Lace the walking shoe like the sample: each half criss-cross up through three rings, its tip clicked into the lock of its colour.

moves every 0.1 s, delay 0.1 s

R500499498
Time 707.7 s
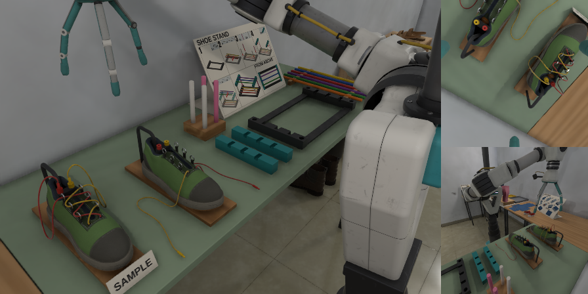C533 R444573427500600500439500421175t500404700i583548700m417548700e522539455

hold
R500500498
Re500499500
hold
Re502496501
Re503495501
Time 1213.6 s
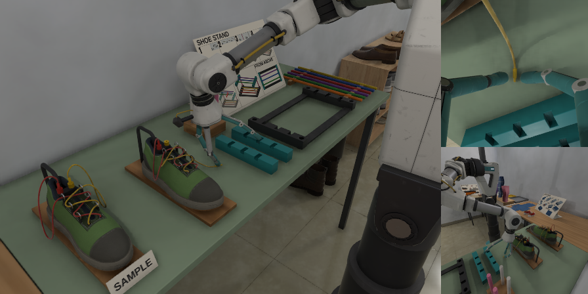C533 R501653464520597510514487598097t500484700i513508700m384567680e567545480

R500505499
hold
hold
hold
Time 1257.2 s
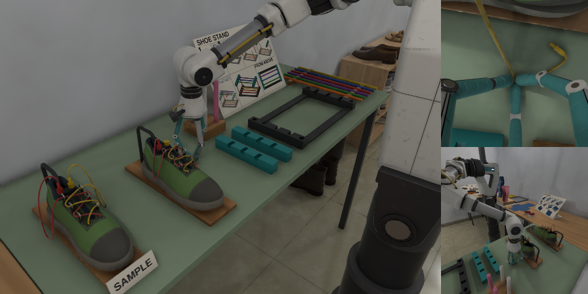C533 R483657473500600500455500589004t500491699i508504700m495505701e563539480

R507498498500502500500
R507499498500502500500
R508499498500503500500
R508499498
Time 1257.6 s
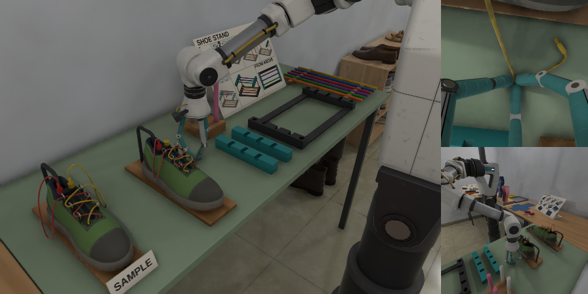C533 R485657473500600501457500590004t500491699i508504700m495505701e566539481

R508499498500502500500
R507498498500502500500
R507498499500503500500
R507498498e505497502
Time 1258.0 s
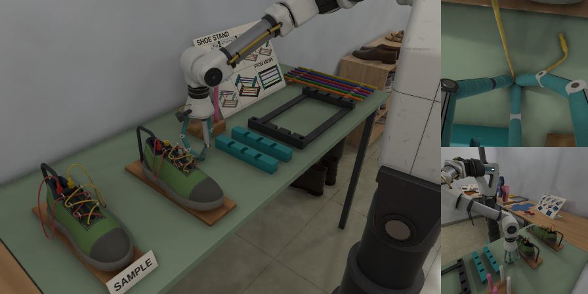C533 R487657473500600500460500592004t500491699i508504700m495505701e568539482

R507499498500502500500
R507499497
R508500496500502500500
R508499495
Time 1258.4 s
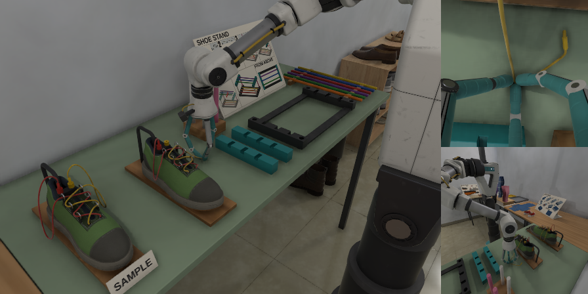C533 R490657473500600500462500593004t500491699i508504700m495505701e570538483

R507499495500502500500
R507498496
R507499496500502500500
R507499496
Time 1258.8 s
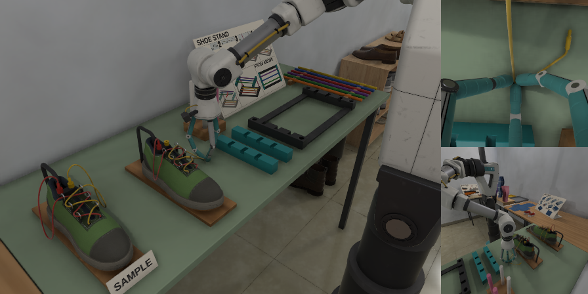C533 R492657472500600500464500593004t500491699i508504700m495505701e572538483

R507499496500502500500
R507499496
R507499496500502500500
R508499496
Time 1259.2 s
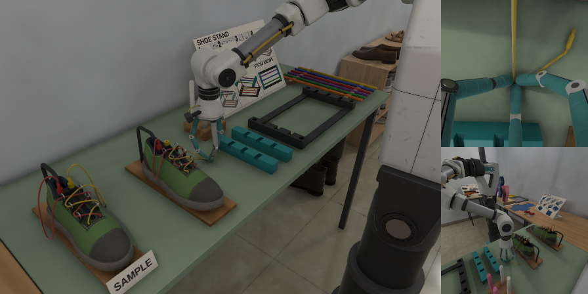C533 R494657471500600500466500594004t500491699i508504700m495505701e574538484

R508499496500502500500
R507499496
R507499496
R507499496500502500500
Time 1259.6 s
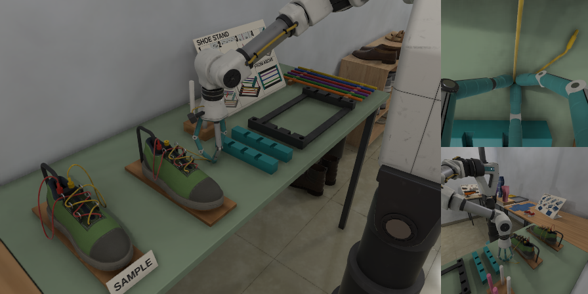C533 R497657470500600500468500595004t500491699i508504700m495505701e576538484

R507499496
R507499496500502500500
R507498496
R507499496500502500500
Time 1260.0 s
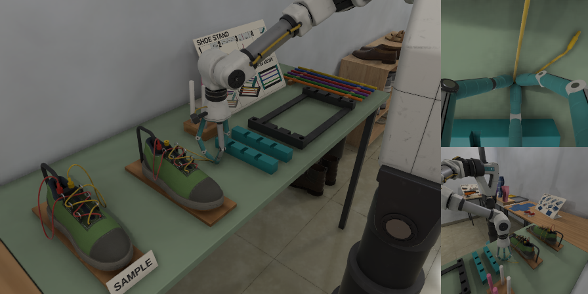C533 R499657469500600500470500595004t500491699i508504700m495505701e578538485

R507499496
R506499496e503498501
hold
hold
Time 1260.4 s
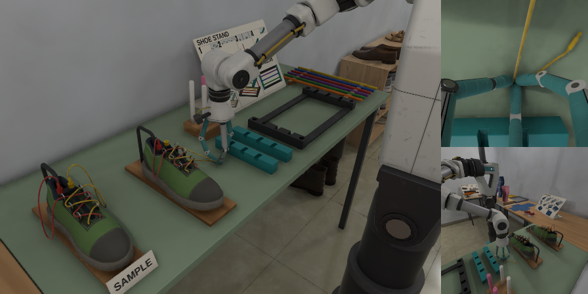C533 R501657468500600500471500596004t500491699i508504700m495505701e580538485

R501499498
hold
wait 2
R501499497501501500500
R503499496501502500500
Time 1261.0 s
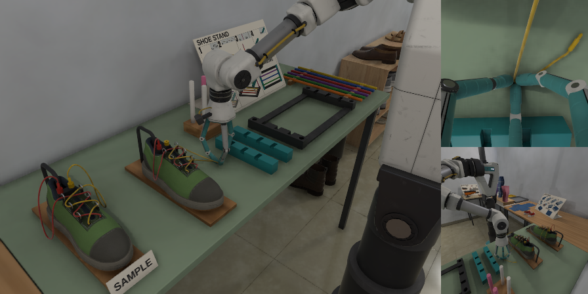C533 R502657468500600500471500596004t500491699i508504700m495505701e580538485

R504499494501503500500
R504499493500503500500
R504499492500503500500
R503499491500503499500
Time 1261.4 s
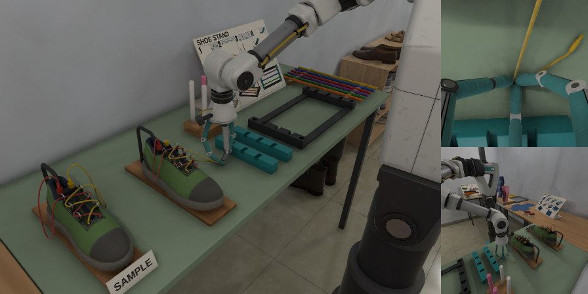C533 R503657466500600501474499597004t500491699i508504700m495505701e580538486

R504499491500503499500
R503499492500503500500
R504499492500503500500
R504498492500503500500
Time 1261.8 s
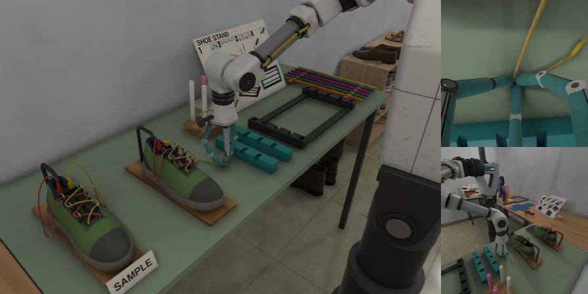C533 R504657464500600501477500597004t500491699i508504700m495505701e581538485

R503498492
R502498492500502500500
R502499492500503500500
R503499492500503500500
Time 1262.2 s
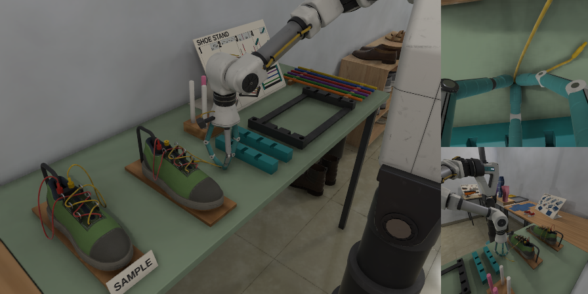C533 R505657462500600500480500598004t500491699i508504700m495505701e581539486

R503499491500503500500
R502499491500503500500
R502499492
R502499493501502500500
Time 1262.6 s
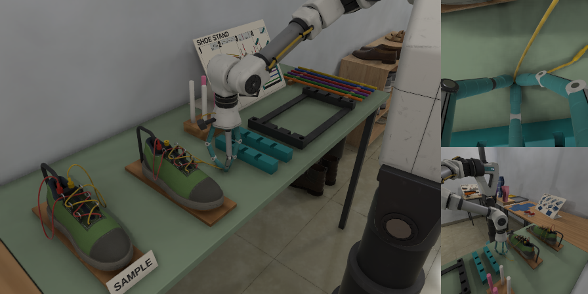C533 R506657459500600500484500599004t500491699i508504700m495505701e582540485

R501499494
R501499496500501500500
hold
hold
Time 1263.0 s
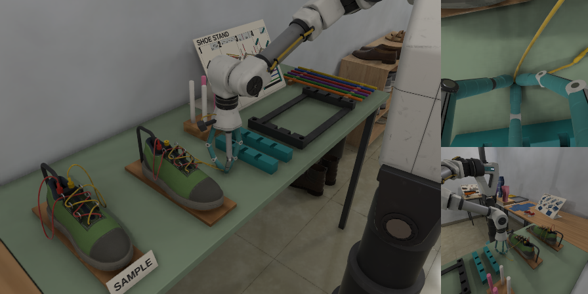C533 R506657458500600501485499599004t500491699i508504700m495505701e582540485

hold
Rt500494500i505503500m495501499
hold
Rt500494500
Rt500498500m496502499
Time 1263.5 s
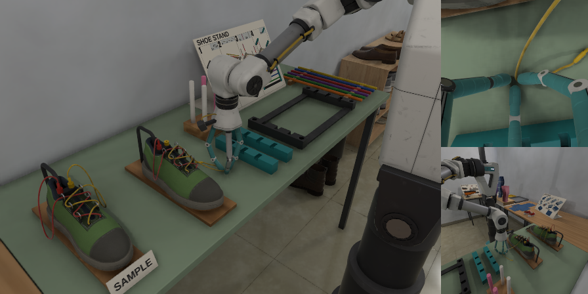C533 R506657458500600500486500599009t500488699i510505700m492505701e582540485

Ri501501500m496502499
Rm495503499
Rm497502500
hold
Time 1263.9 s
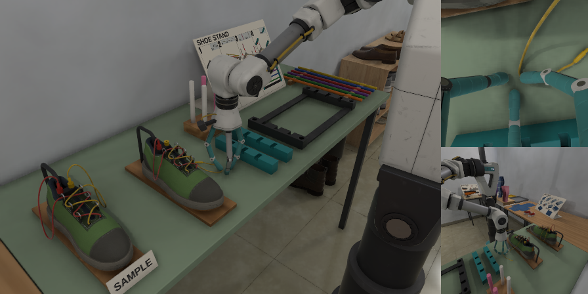C533 R506657458500600500486500599017t500485699i513507700m487507699e582540485

hold
R499496499
R497494500
R496489501501498500500e499492501
R496485502501496500500
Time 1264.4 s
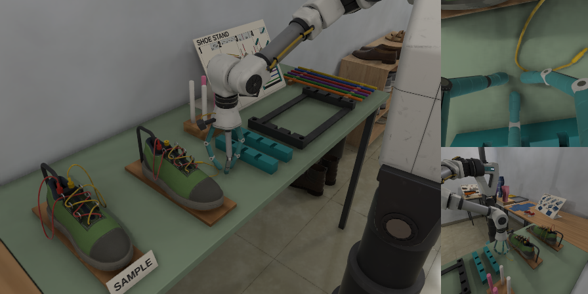C533 R506656458500600500486500599019t500485699i514508700m485509699e582540485

R496483502501494500500
R497483502500492500500
R497484503500489500500
R496485505500485500500
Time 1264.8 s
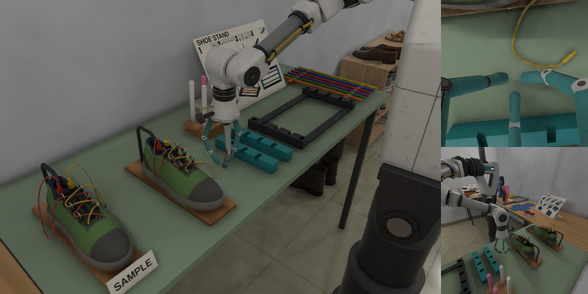C533 R504651459500600501478499598019t500485699i514508700m485509699e581536486

R496486505500481500500
R496488505500478500500e499488502
R496489506500476500500
R496489506500476500500
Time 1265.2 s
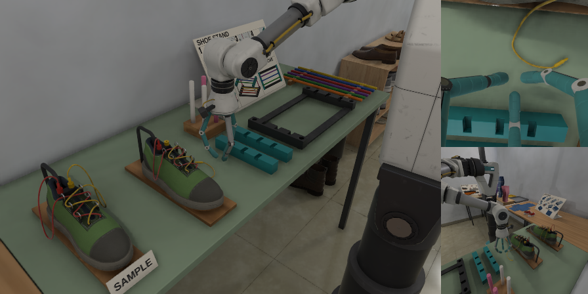C533 R503647461500600501457499590019t500485699i514508700m485509699e581533486

R496490507500476500500
R496491507500476500500
R496491506500475499500
R496490506501475499500
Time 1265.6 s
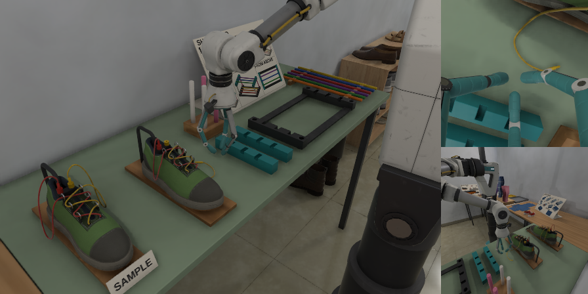C533 R502644464500600500434499575019t500485699i514508700m485509699e581530487

R495491505501475500500e496491500
R496493504501476500500
R495495503501476500500
R495497502501476500500
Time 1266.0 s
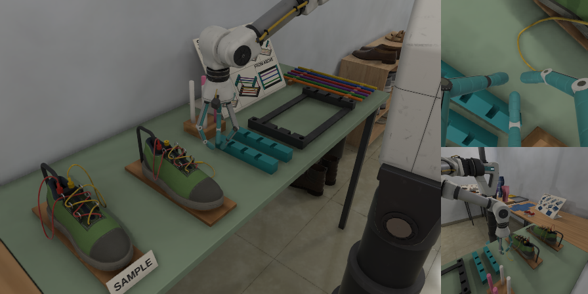C533 R500641466500600501415499552019t500485699i514508700m485509699e580527487

R494498502502476501500
R494499502502476501500
R494499501502476501500
R495499501502476501500e495496499
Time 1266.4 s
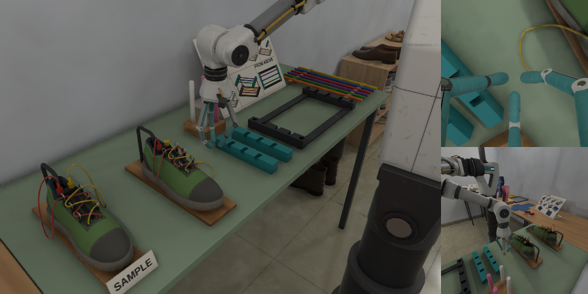C533 R498641467498600503404498526019t500485699i514508700m485509699e578526487

R495499501502475501500
R494499502502475501500
R494500501502476500500
R494500501502476500500
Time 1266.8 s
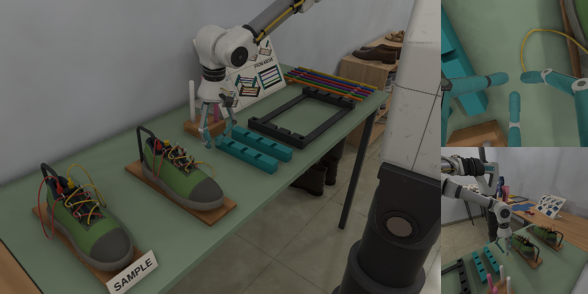C533 R497641468497600504400497501019t500485699i514508700m485509699e577525486

R494499501502476501500
R495499502502476501500
R494500502502476502500
R494503500502476503500e499499500
